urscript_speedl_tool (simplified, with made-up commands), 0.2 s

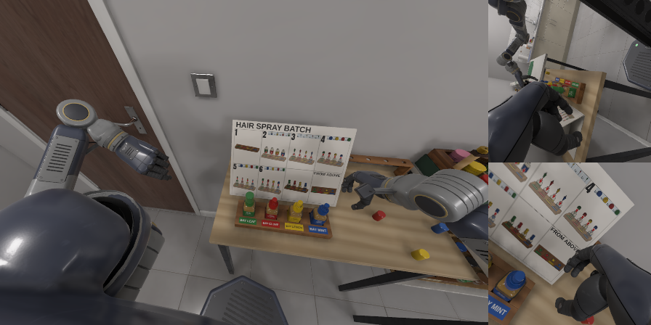R 330 444 256, 1 100 0, 5 0 100, 43, tips 15 18 124, 24 76 125, 6 76 125, -10 40 66, -22 39 60. L -254 405 321, 34 90 29, -74 6 67, 19, tips 15 -24 124, 15 -71 126, 7 -44 74, -10 -41 66, -22 -39 60. Base. Camera 592, 0 74 67, 100 0 0

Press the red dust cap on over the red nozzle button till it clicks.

right: speedl(in_tool([-0.229, 0.008, 0.065, 0.01, 0.01, 0.23]), a=5)
right: rq_move(139)
right: set_thumb([0.000, 0.000, 0.000])
right: set_index([0.000, 0.000, 0.000])
right: set_middle([0.000, 0.000, 0.000])
right: set_ring([0.000, 0.000, 0.000])
right: set_little([0.000, 0.000, 0.000])
left: speedl(in_tool([0.000, 0.000, 0.000, 0.00, 0.00, 0.00]), a=5)
left: rq_move(204)
left: set_thumb([0.000, 0.000, 0.000])
left: set_index([0.000, 0.000, 0.000])
left: set_middle([0.000, 0.000, 0.000])
left: set_ring([0.000, 0.000, 0.000])
left: set_little([0.000, 0.000, 0.000])
set_base([0.000, 0.000, 0.00])
